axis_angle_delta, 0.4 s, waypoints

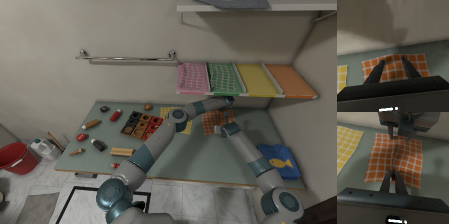R 772 245 18, 45 44 -77, 70 -72 0, 15. L 915 369 18, 37 36 -86, 69 -72 0, 64. Base. Camera 112 -37 834, 45 55 -71, 76 -65 -3

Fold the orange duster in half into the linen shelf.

right position: 0.0 0.0 -0.4; rotation: -0.94 0.15 -0.30 0.5; gripper: 0.4
left position: 0.0 0.0 -0.4; rotation: -0.28 0.96 0.01 0.3; gripper: 6.4
base: 0.0 0.0 0.0
